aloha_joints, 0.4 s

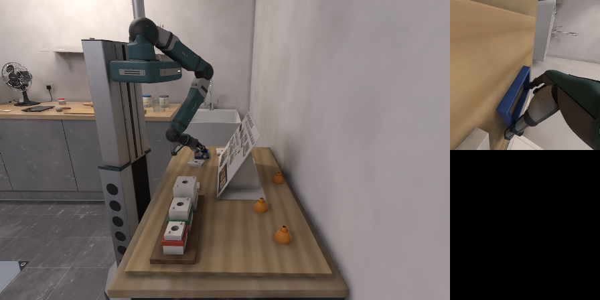R joints -57 110 110 -100 -65, 239 234 29, 76 18 -62, -23 97 0, 68, tips 14 -10 124, 15 102 125, 6 45 65. Torso joints 985. Base. Camera 626 -952 528, -21 91 -36, 97 24 2
[-0.999, 1.926, 1.917, -1.751, -1.127, 0.71, 0.014, -0.010, 0.124, 0.015, 0.102, 0.125, 0.006, 0.045, 0.065, 0.985, 0.000, 0.000, 0.000]

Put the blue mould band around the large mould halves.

[-0.967, 1.808, 2.002, -1.564, -0.919, 0.56, 0.016, -0.003, 0.126, 0.015, 0.096, 0.126, 0.006, 0.043, 0.068, 0.985, 0.000, 0.000, 0.000]
